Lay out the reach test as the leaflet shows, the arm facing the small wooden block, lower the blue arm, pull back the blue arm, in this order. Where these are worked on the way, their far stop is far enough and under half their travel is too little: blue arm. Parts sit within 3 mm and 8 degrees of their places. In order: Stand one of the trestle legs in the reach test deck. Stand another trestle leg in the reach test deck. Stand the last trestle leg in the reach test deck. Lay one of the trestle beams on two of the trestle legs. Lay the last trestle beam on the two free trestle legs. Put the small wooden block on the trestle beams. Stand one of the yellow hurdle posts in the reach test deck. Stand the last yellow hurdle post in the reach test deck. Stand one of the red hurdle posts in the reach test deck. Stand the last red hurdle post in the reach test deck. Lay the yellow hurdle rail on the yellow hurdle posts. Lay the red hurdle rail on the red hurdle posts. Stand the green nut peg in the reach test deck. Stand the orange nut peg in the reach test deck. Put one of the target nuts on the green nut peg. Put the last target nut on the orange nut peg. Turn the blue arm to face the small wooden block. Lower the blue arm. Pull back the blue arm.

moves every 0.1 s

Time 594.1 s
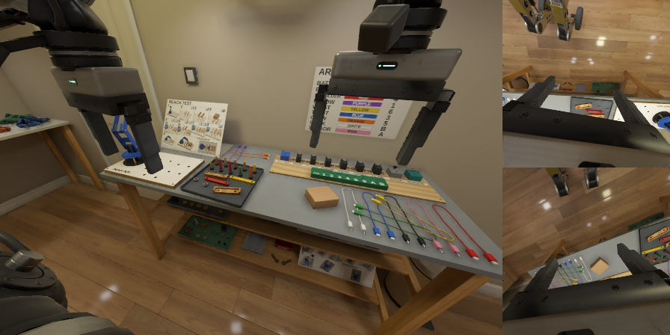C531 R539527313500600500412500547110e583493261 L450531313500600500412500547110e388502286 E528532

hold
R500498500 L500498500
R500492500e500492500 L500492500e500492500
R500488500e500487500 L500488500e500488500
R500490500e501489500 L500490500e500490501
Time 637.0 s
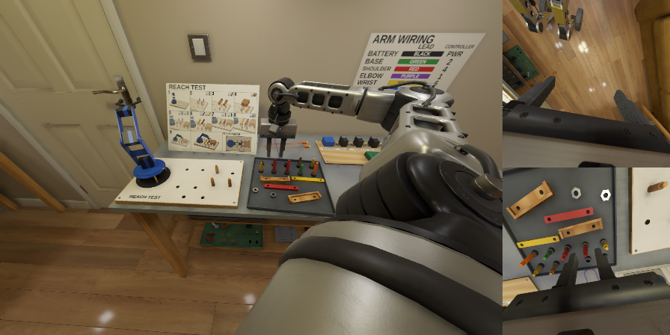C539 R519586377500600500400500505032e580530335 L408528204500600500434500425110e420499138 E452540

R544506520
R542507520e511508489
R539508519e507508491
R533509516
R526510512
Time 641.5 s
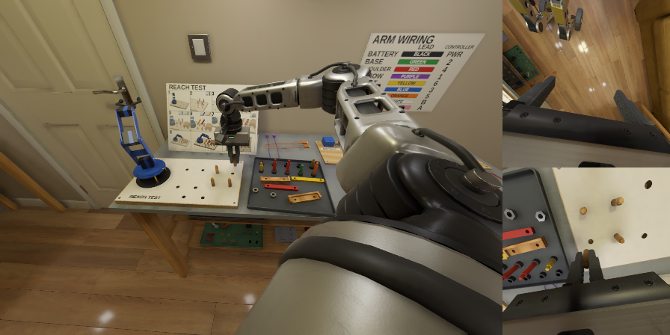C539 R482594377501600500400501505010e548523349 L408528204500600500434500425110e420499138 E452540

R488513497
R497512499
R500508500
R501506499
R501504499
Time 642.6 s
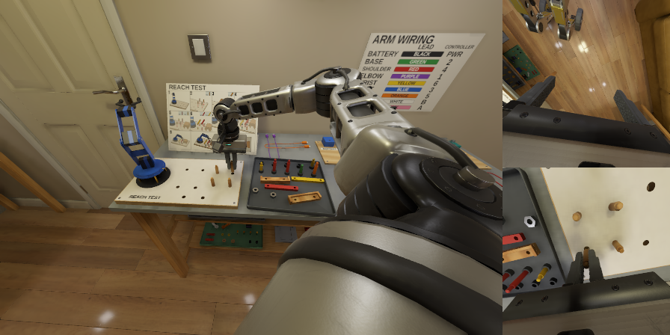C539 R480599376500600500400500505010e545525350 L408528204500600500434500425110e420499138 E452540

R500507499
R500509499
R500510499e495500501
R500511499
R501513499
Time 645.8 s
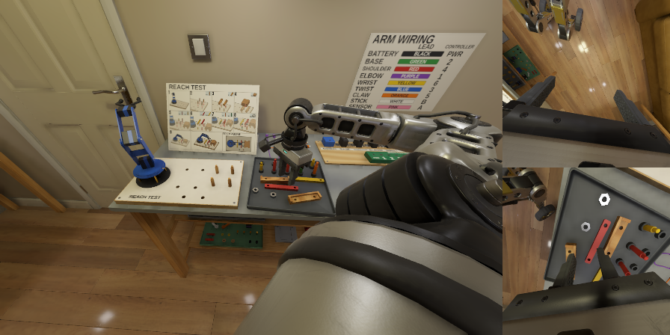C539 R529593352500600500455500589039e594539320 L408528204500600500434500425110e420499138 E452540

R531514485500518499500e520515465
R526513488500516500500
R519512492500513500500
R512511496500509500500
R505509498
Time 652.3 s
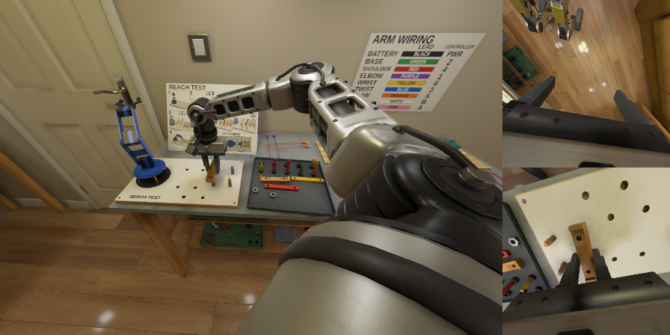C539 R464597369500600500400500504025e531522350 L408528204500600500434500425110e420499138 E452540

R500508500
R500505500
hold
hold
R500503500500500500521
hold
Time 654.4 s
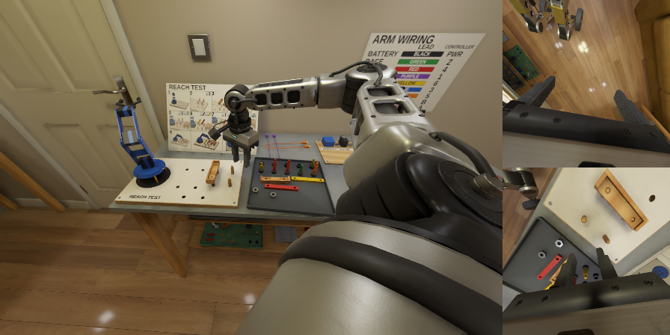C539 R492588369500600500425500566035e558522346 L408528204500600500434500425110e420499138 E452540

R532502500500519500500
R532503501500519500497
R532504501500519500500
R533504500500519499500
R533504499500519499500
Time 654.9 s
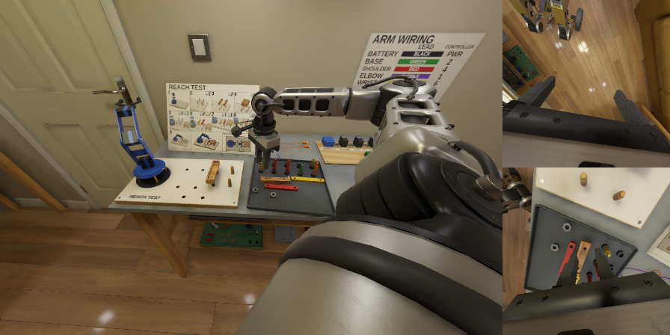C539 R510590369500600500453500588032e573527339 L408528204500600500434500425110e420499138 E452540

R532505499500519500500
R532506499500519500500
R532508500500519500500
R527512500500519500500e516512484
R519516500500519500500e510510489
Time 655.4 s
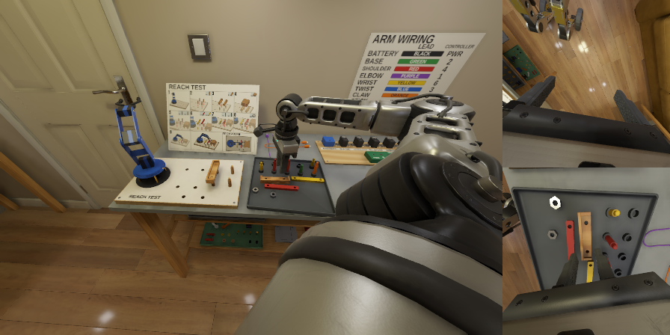C539 R526595369500600500488500599032e585533330 L408528204500600500434500425110e420499138 E452540

R510516500500516500500
R503515500500512500500
R500512499500506499500
R500508499
R500504500500500500500
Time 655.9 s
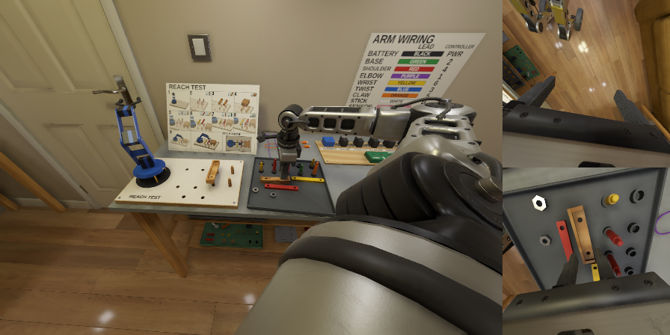C539 R527601368501600500503500600032e586534329 L408528204500600500434500425110e420499138 E452540

R500501500
hold
hold
R499504501500500500506
R499509503
R500513503
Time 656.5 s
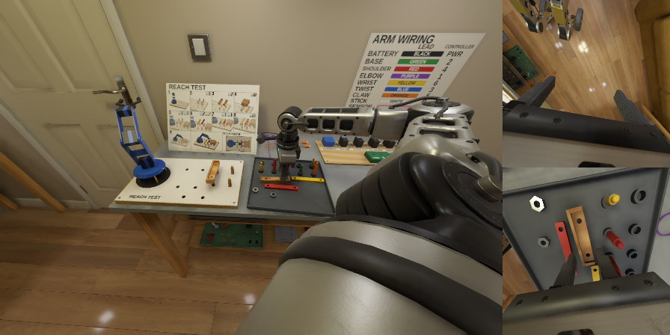C539 R527603369501600500503500600038e585534330 L408528204500600500434500425110e420499138 E452540

R500514502
R500512500
R500509499
R500504500
hold
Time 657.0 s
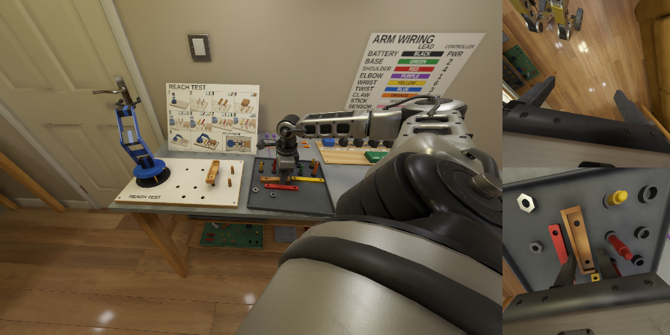C539 R527609369501600500503500600038e584533331 L408528204500600500434500425110e420499138 E452540

R500500500
R500500500500500500462
hold
hold
R500501501
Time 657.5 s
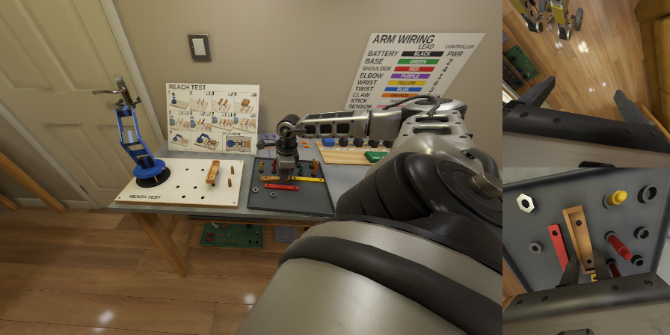C539 R527609369501600500503500600025e584533331 L408528204500600500434500425110e420499138 E452540

hold
hold
hold
R501488499
R501476499500498500500
R498470499500487500500
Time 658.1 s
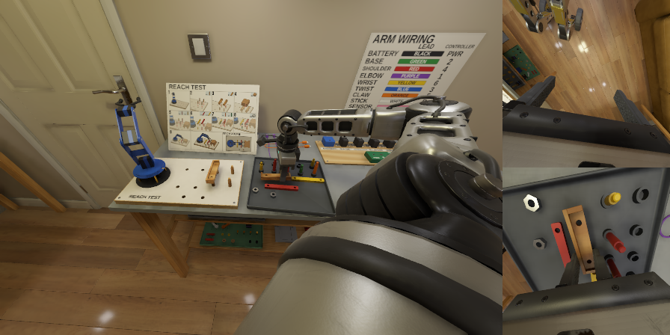C539 R527604369500600500502500600025e585534330 L408528204500600500434500425110e420499138 E452540

R493469499500475500500
R482471501500470500500
R471474502499469500500
R464480504499469499500
R461487505500469500500
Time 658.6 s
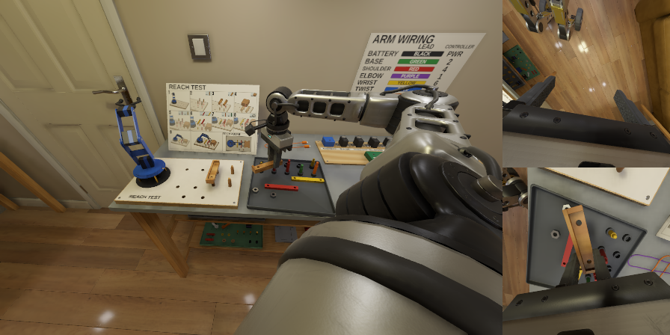C539 R516589370501600500450501587025e579530336 L408528204500600500434500425110e420499138 E452540

R459490505500470501500
R458492505500470500500
R457495504500469500500
R456498503500469501500e462487515
R460503503500470501500e464490512
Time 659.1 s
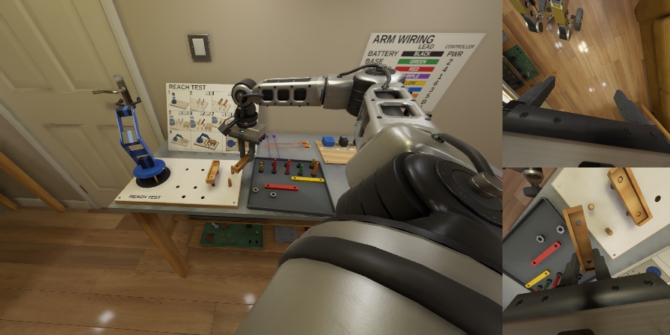C539 R492586372500600500411501545025e559523346 L408528204500600500434500425110e420499138 E452540

R466506505501470500500e467493509
R475510504500474500500e475499506
R484512501500481500500
R493513500500490501500
R498512500
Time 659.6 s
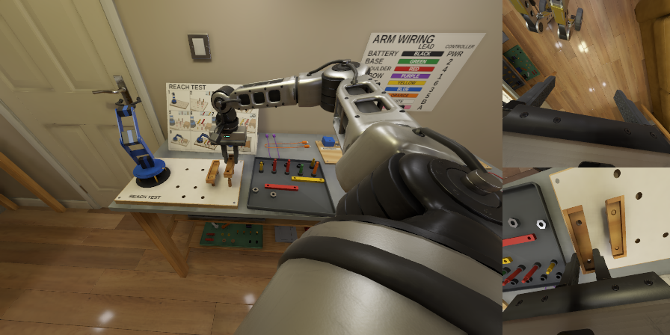C539 R480591373500600500400500505025e547522349 L408528204500600500434500425110e420499138 E452540

R500509500500499500500
R500506500
R501504500
R501503500
hold
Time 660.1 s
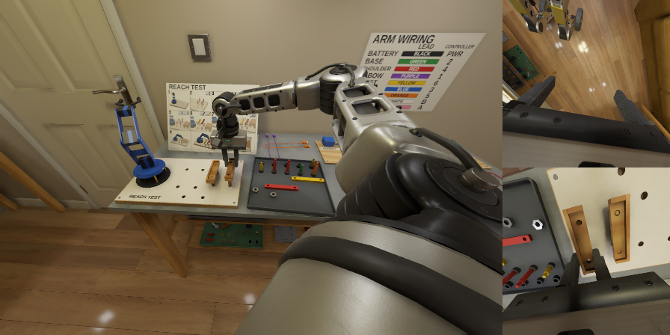C539 R481594373500600500400500504025e546523349 L408528204500600500434500425110e420499138 E452540

hold
hold
R501501500500501500500
R501502500
R501505500500501500500
R501507500
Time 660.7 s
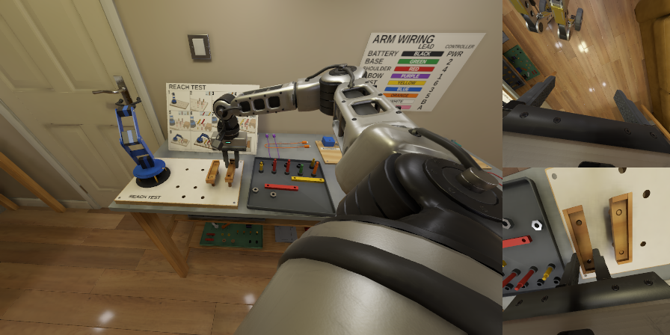C539 R481596373500600500400500506025e546524349 L408528204500600500434500425110e420499138 E452540

R500508501
R500508501
hold
hold
hold
R501502500500500500521
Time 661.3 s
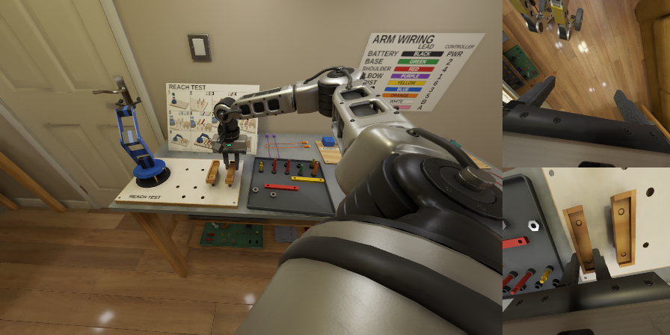C539 R481598374500600500400500506025e546524350 L408528204500600500434500425110e420499138 E452540

hold
R500502500
hold
R500497500
R501487500
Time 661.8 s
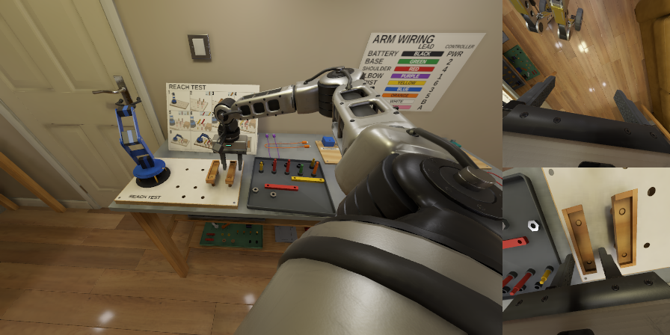C539 R481598374500600500400500506046e546524349 L408528204500600500434500425110e420499138 E452540

R503476500500501500500
R512474498500505500500
R525478497500508500500
R540488497500510500500
R549496496500511500505
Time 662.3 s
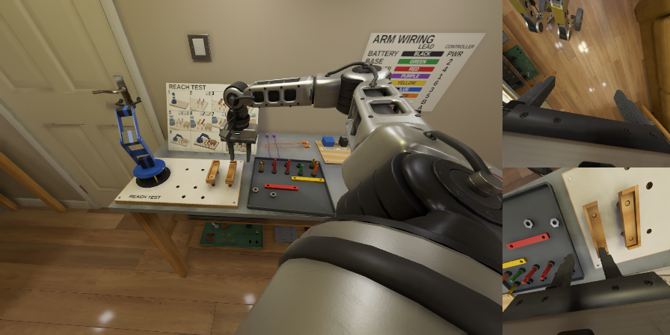C539 R492587373500600500401500516046e558523346 L408528204500600500434500425110e420499138 E452540

R551499496500511500500
R550499495500510499513
R553500493499510499500
R556500492499510500524
R556500493500511500500
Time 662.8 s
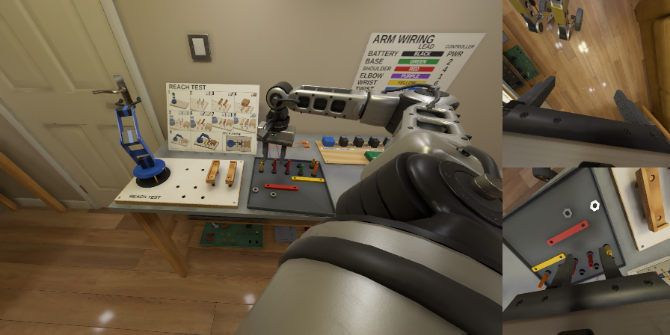C539 R518587370500600500406500534046e583531332 L408528204500600500434500425110e420499138 E452540

R555501493500511499532e533522464
R555502494500510499500
R554503495500510500511
R554503495499511499500
R553503495499511499511e516513467
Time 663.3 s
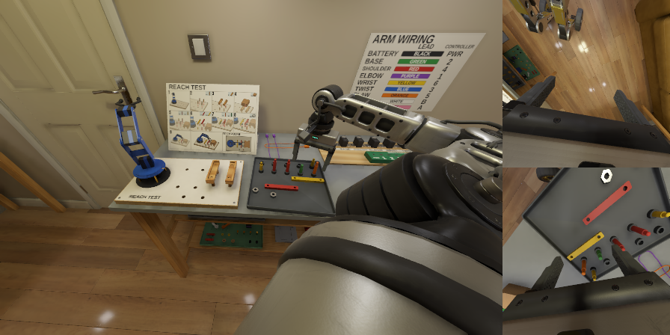C539 R551588366500600500416500554091e598541312 L408528204500600500434500425110e420499138 E452540

R552502493500510500500
R552502492500510500508e514501467
R553502492500510499500
R554502493500511499500
R555502494500511500500
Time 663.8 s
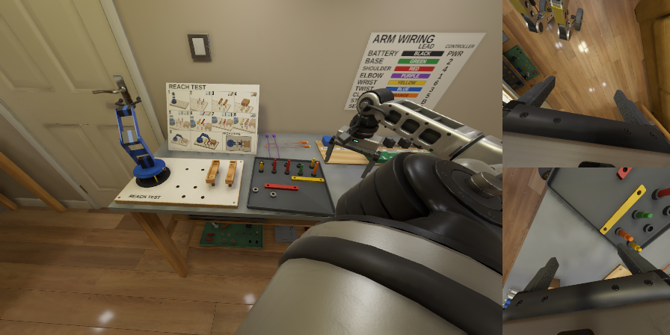C539 R580589362500600500428500570110e605543295 L408528204500600500434500425110e420499138 E452540

R554503494500510500500e504502480
R554504495500510499500e502504485
R553505496500511499500
R553507495500511499500
R552508493500510499500e501499495
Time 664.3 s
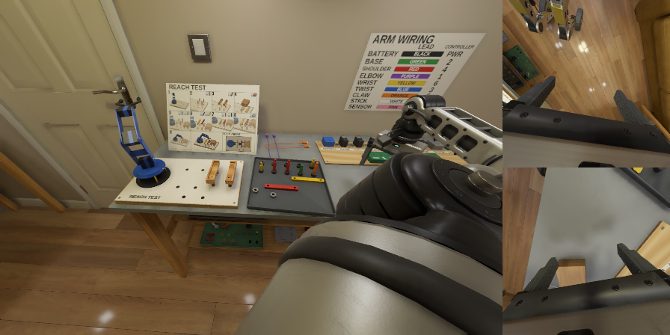C539 R610592360500600500444500583110e606543288 L408528204500600500434500425110e420499138 E452540

R548507494500510500500e500500499
R543507495500510500500e499501502
R535509497500509499500
R525510498501507499500
R513509499
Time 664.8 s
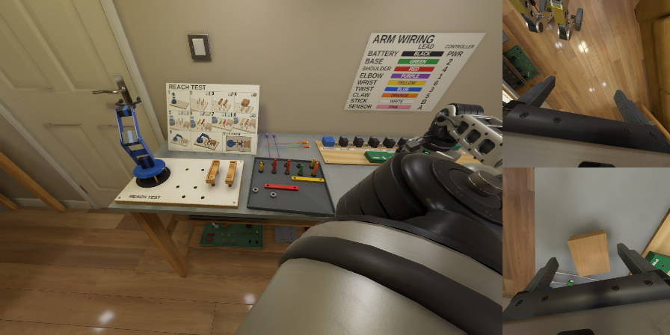C539 R631596357500600500459500591110e606543289 L408528204500600500434500425110e420499138 E452540

R504506501
R500503501
hold
hold
hold
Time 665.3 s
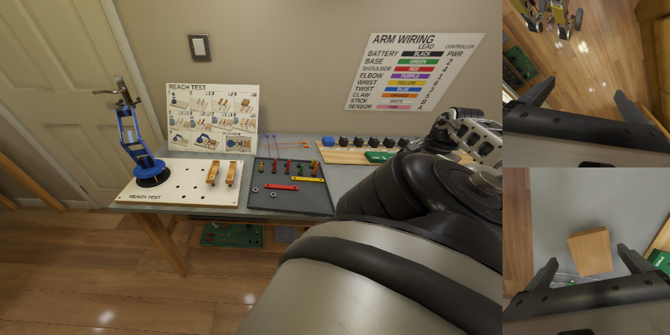C539 R632598357500600501459500591110e606544289 L408528204500600500434500425110e420499138 E452540

R504499506
R507498511
R505500509
R502503503
R501503501
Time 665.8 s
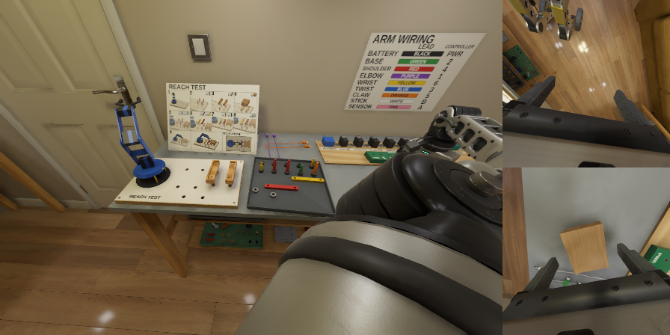C539 R634598360500600500459500591110e605543294 L408528204500600500434500425110e420499138 E452540

hold
hold
hold
R500511500
R501521501
R501521501
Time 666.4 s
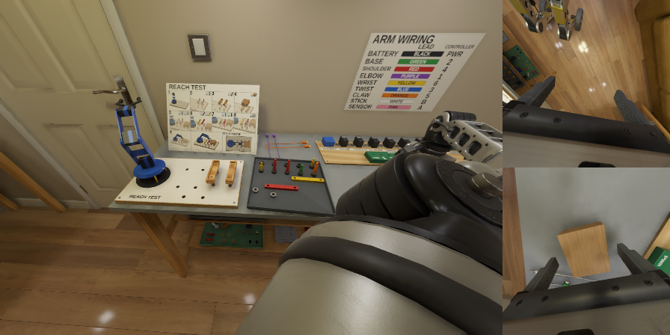C539 R634603360500600500459500591110e605544295 L408528204500600500434500425110e420499138 E452540

R501515501
R501508500e498506501
hold
hold
R500500499499500500460
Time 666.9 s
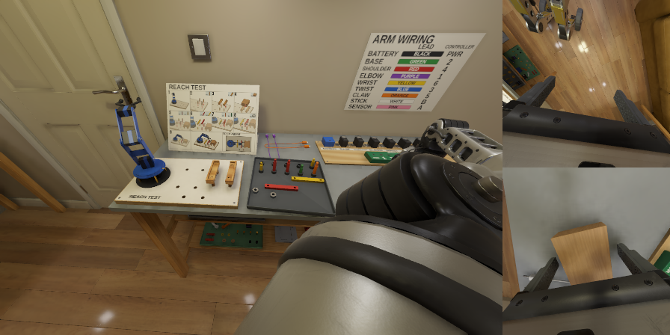C539 R635607361500600501459500591110e604547295 L408528204500600500434500425110e420499138 E452540

R500500499499500500460
R500500500500500500460
R500501500500500500460
R500501500500500500490
R500501500500500500490
R500500500500500500490
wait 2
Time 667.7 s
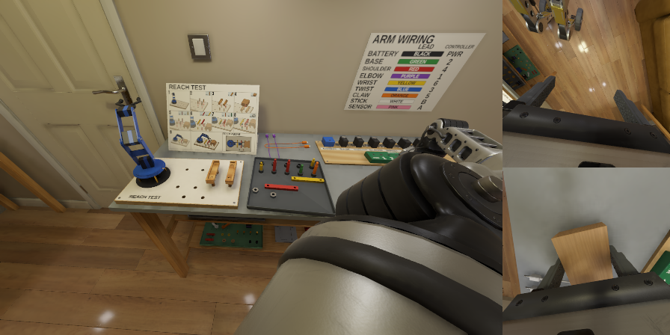C539 R635607361500600500459500591076e604546296 L408528204500600500434500425110e420499138 E452540

hold
hold
R500489499
R498477499500499500500
R488471501500496500500
R476472503500492500500e503494492
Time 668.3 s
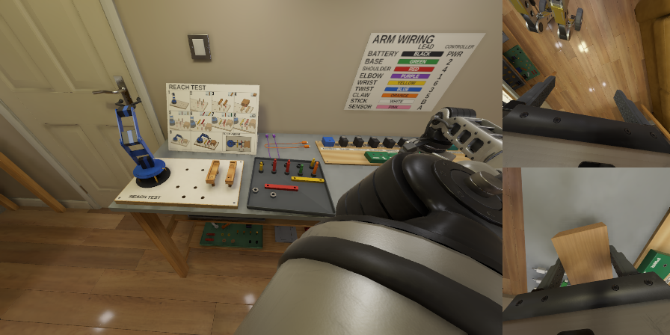C539 R631598361500600500455500589076e605543294 L408528204500600500434500425110e420499138 E452540

R462480503500490500500e502500489
R451489502500490500500e502501489
R445493501500490501500e501503493
R444494500500490501500e500504497
R444493501500490501500e499503502
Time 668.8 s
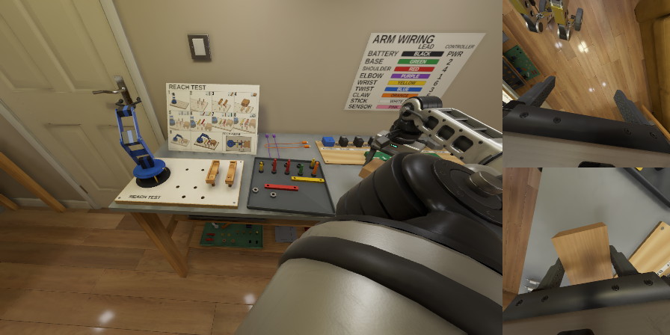C539 R604592361501600501439500579076e606544289 L408528204500600500434500425110e420499138 E452540

R444493501499490501500e499499506
R443492502499490501500e498498512
R443492503500490500500e496499518
R443494503500490500500e495499521
R443496502500490501500e494497523
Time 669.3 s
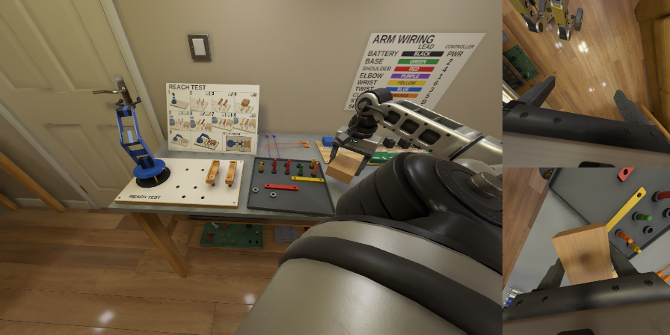C539 R573588362501600500425501566076e604543297 L408528204500600500434500425110e420499138 E452540

R444495503500491501500e491496528
R444493504500491501500e488493533
R442492506500490500500e484490538
R441492506500490500500e480489540
R443493505500490501500
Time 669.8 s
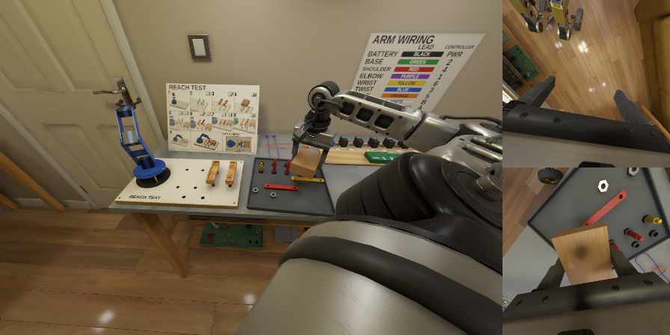C539 R542585365501600500414501552076e596539315 L408528204500600500434500425110e420499138 E452540

R446496503500490501500
R448496502500490500500
R448494502500490500500
R446494504500490501500
R445494505500490501500
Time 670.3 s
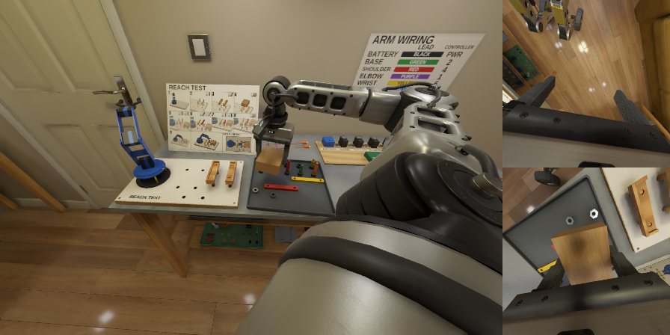C539 R512583366501600500406500534076e580530335 L408528204500600500434500425110e420499138 E452540

R445495504500491500500
R447497503500491500500
R446497502500490501500
R446496501500490501500e452487516
R449496501500490501500
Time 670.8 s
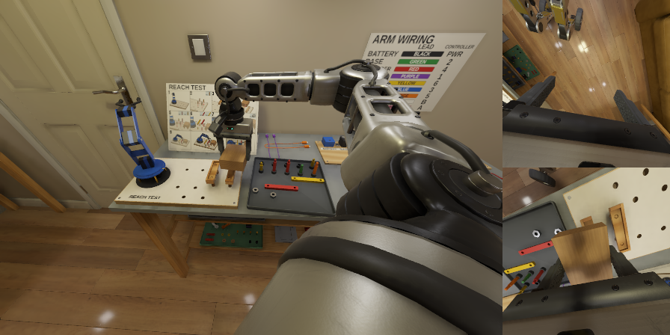C539 R482580367501600500401501516076e554522347 L408528204500600500434500425110e420499138 E452540

R456498502501490500500
R473509501501492500500
R489518501500494501500
R499518501
R501512500500499500500
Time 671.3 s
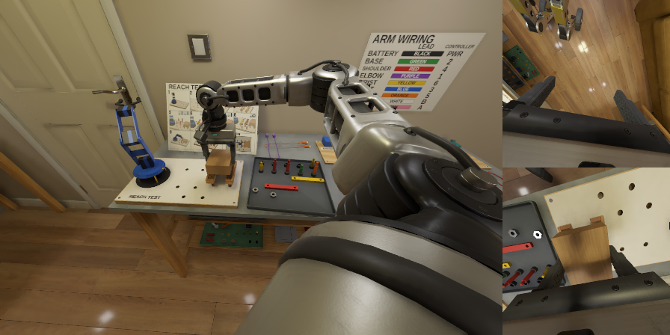C539 R472587368500600500400500505076e541522350 L408528204500600500434500425110e420499138 E452540

R501508499
R500506500
R500504500
R500502500
hold
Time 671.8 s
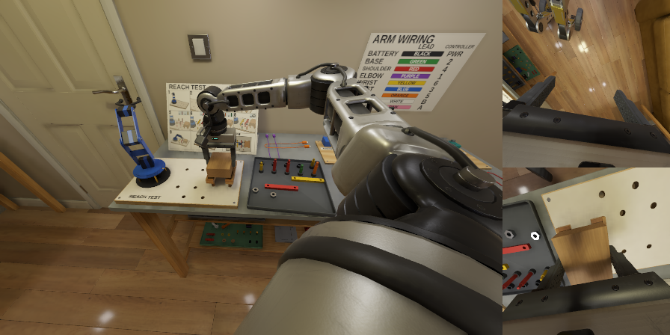C539 R472589368501600500400500505076e541523350 L408528204500600500434500425110e420499138 E452540

hold
hold
R500501501504500500500
R500502501507500500500
R499503501505499500500
R499504500
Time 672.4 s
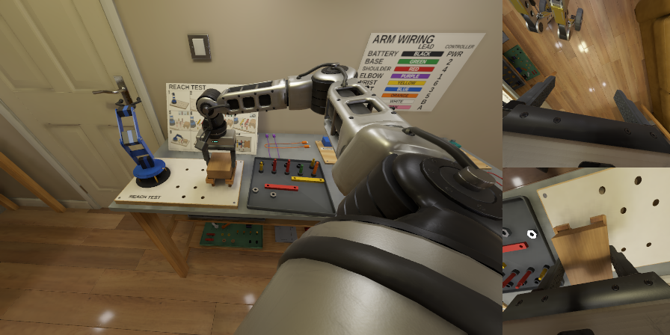C539 R472590368500600507400500504076e542523350 L408528204500600500434500425110e420499138 E452540

R500504499
R500503498499500500500
R500503500497500500500
R499503501495500500500
R499504501495500500500
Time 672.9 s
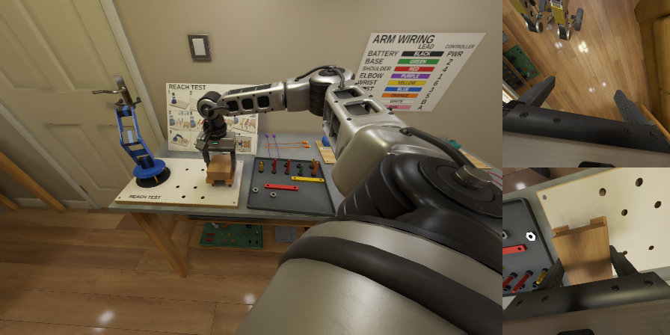C539 R472592368500600502400500504076e541524350 L408528204500600500434500425110e420499138 E452540

R500504501
hold
hold
hold
R501503501500500500534
hold
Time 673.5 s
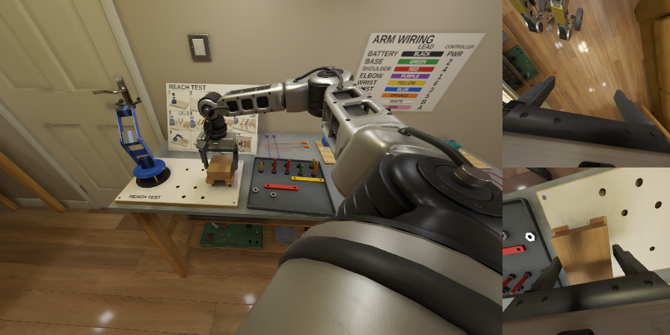C539 R472593369500600500400500504108e540525350 L408528204500600500434500425110e420499138 E452540

R500501500
hold
R500497500
R501493500
R501485500
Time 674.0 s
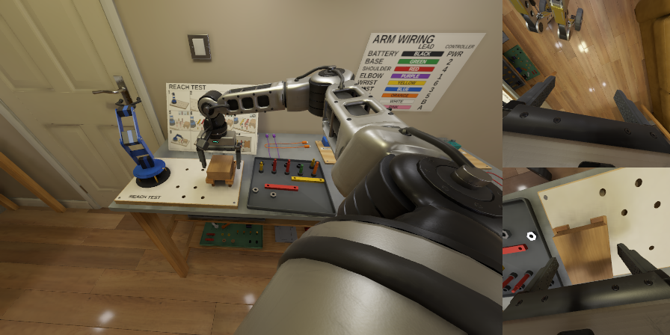C539 R472591368500600500400500504110e541525350 L408528204500600500434500425110e420499138 E452540

R499477500
R505475502501499500500
R516477505504496500500e516490497
R530485511505493500460
R543495517506492500500
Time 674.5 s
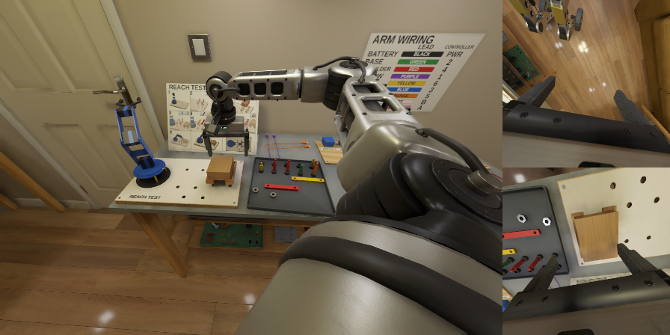C539 R482581372500600506400500497110e548521349 L408528204500600500434500425110e420499138 E452540

R549504520506493500460
R550509520506493500500
R547514519506493500500
R543519517506493500500
R531523513505493500460
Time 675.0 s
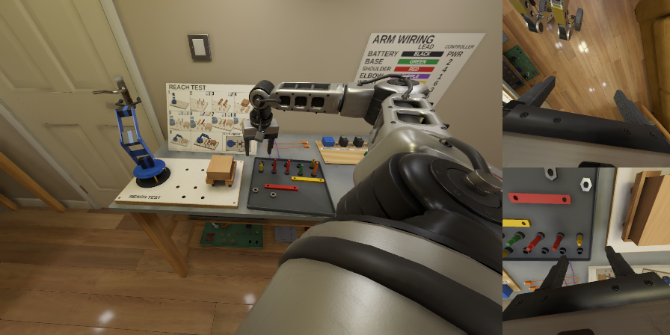C539 R507588382497598517401500483070e571527341 L408528204500600500434500425110e420499138 E452540

R514525506504494500462
R502521502503496500500
R499512500
R499505500
R499502500
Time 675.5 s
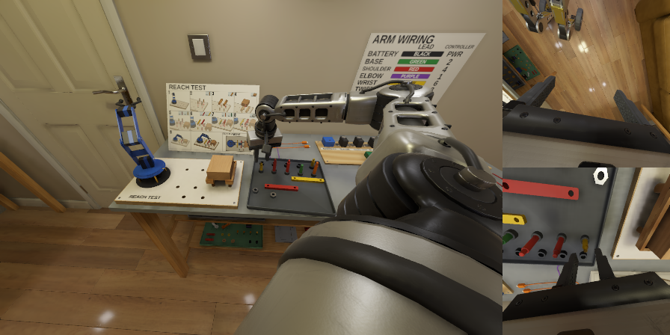C539 R508595383496598520402501478032e573529339 L408528204500600500434500425110e420499138 E452540

hold
hold
hold
R501511500
R501521500
R501520500
